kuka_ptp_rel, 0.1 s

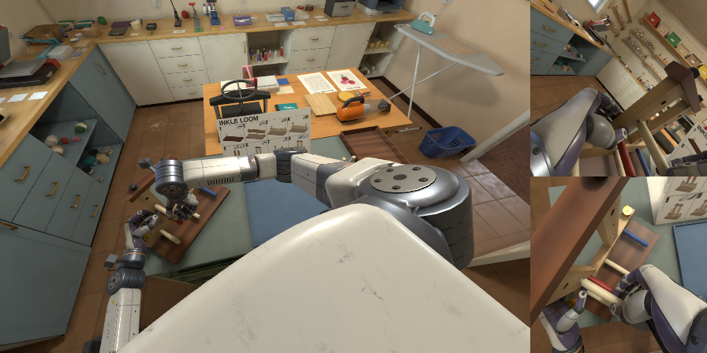R joints 48 16 -69 97 45 -88 139, 486 60 1034, -7 69 -72, 38 -65 -66, 10, tips 15 35 124, 20 60 125, 5 59 125, -13 54 121, -28 57 109. L joints -1 17 -15 83 -50 18 150, 560 116 997, 40 -91 -10, -92 -40 -2, 16, tips 17 -32 124, 20 -63 126, 5 -63 126, -12 -63 122, -27 -59 108. Torso joints 911. Base. Camera 105 -44 1611, 45 -34 -82, -61 -79 0

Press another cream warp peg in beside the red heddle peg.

R: GRIP(11.8)
R: SET_thumb({thumb_x 1.0, thumb_y -2.1, thumb_z 0.0})
R: SET_index({index_x 0.0, index_y 3.1, index_z 0.0})
R: SET_middle({middle_x 0.0, middle_y 3.1, middle_z 0.0})
R: SET_ring({ring_x -0.1, ring_y 2.4, ring_z 0.2})
R: SET_little({little_x 0.3, little_y 1.7, little_z -0.5})
L: GRIP(1.3)
